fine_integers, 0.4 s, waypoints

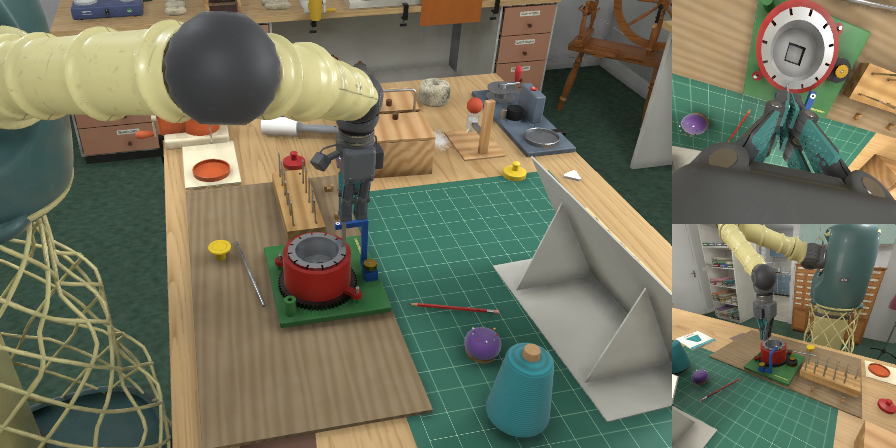R 650 -320 196, -2 0 -100, 16 99 0, 2. Base. Camera 218 -1276 919, 31 75 -58, 92 -38 0
64966,-32024,19641,-2570,-31155,10,185,0,0,0

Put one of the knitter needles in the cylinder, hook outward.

65006,-31995,19260,-2563,-31159,35,49,1,4,2
